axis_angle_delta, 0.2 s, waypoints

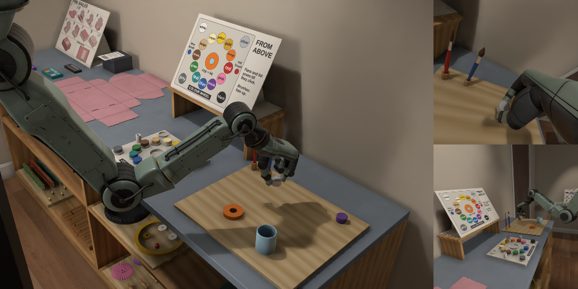R 670 243 106, 5 1 -100, 91 42 5, 13, tips 20 33 148, 20 77 150, 8 54 75, -13 52 68. Base. Camera 554 -799 831, -5 86 -51, 100 7 2

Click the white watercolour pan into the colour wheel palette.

position: -5.3 4.7 0.0; rotation: 0.08 0.10 0.99 5.5; gripper: 0.0; thumb: 0.2 1.5 -0.4; index: 0.2 -1.5 -0.4; middle: 0.0 0.0 0.0; ring: 0.0 0.0 0.0
base: 0.0 0.0 0.0
